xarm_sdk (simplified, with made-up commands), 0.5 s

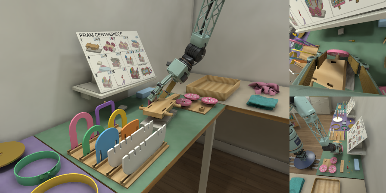R 864 -109 80, 38 56 -74, 14 -83 -55, 95. Base. Camera 302 731 462, 57 -75 -34, -80 -61 0
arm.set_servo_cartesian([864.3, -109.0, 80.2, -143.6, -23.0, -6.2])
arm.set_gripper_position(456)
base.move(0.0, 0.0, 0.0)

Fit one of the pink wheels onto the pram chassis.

arm.set_servo_cartesian([853.8, -110.8, 79.8, -143.6, -22.8, -6.0])
arm.set_gripper_position(415)
